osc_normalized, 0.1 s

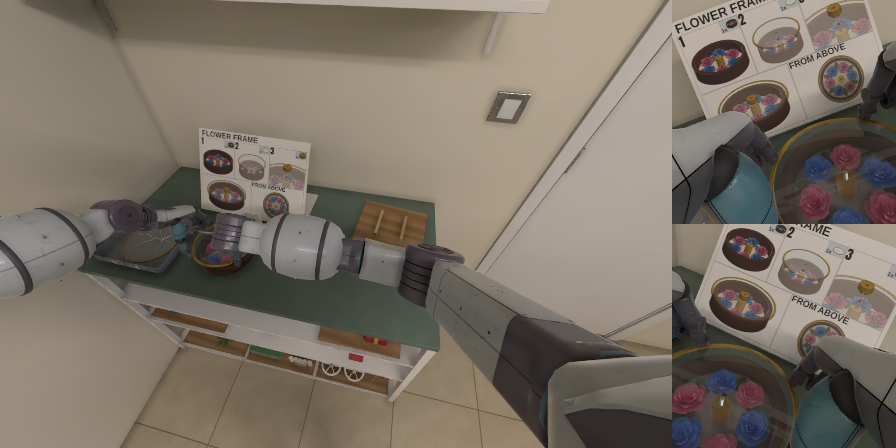R 691 188 59, 9 22 -97, 94 -34 1, 78, tips 21 -10 152, 22 122 155, 8 54 93. L 746 340 56, -7 -22 -97, -94 34 -1, 76, tips 21 10 152, 21 -119 155, 8 -54 93. Base. Head -9 48. Camera 127 -12 732, 67 -11 -74, -16 -99 0

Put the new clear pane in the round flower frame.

[0.001, -0.002, -0.006, 0.000, 0.000, 0.000, -0.05, 0.000, 0.000, 0.000, 0.000, 0.000, 0.000, 0.000, 0.000, 0.000, 0.001, 0.002, -0.005, 0.000, 0.000, 0.000, -0.03, 0.000, 0.000, 0.000, 0.000, 0.000, 0.000, 0.000, 0.000, 0.000, 0.000, 0.000, 0.000, 0.000, 0.000]
